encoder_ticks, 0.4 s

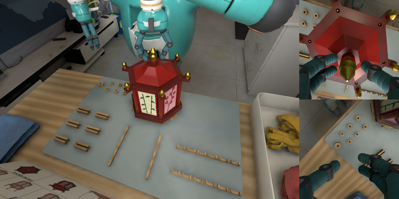R joints 107 76 -70 134 110 -88 33, 327 -168 1048, 3 2 -100, 65 76 3, 30, tips 0 -24 145, 12 23 146, -12 23 147. L joints 93 53 -50 122 -78 106 -166, 356 105 1050, 0 0 -100, -24 97 0, 40, tips 0 29 146, 12 -27 147, -12 -28 147. Torso joints 464. Base. Camera 796 265 1340, -62 -27 -74, -33 94 -7
3268,2909,1256,3570,3299,1051,2424,30,0,-24,145,12,23,146,-12,23,147,3103,2651,1482,3434,1166,3258,163,40,0,29,146,12,-27,147,-12,-28,147,464,0,0,2048

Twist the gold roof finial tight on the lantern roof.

3264,2908,1253,3569,3296,1053,2422,30,0,-23,145,12,23,146,-12,24,147,3106,2652,1472,3431,1165,3250,160,46,0,33,146,12,-31,147,-12,-30,147,465,0,0,2048
